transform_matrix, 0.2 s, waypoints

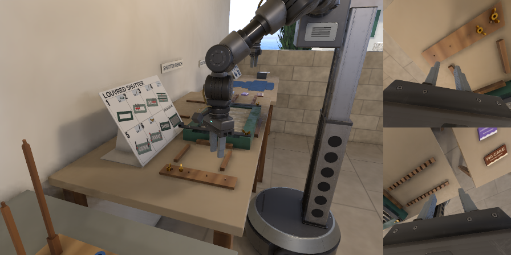R 371 -472 240, 0 0 -100, -29 -96 0, 54. L 346 692 98, 0 0 -100, 71 -70 0, 35. Base. Camera 188 1357 446, 32 -87 -37, -94 -34 0
right matrix: 0.957 -0.291 0.005 0.371 -0.291 -0.957 0.003 -0.472 0.004 -0.004 -1.000 0.240; gripper: 0.054
left matrix: 0.700 0.714 -0.004 0.346 0.714 -0.700 -0.002 0.692 -0.004 -0.001 -1.000 0.098; gripper: 0.035
base: 0.000 0.000 0.000

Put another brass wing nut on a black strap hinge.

right matrix: 0.957 -0.291 0.004 0.371 -0.291 -0.957 0.003 -0.472 0.003 -0.004 -1.000 0.240
left matrix: 0.613 0.790 0.001 0.348 0.790 -0.613 -0.001 0.719 0.000 0.001 -1.000 0.096
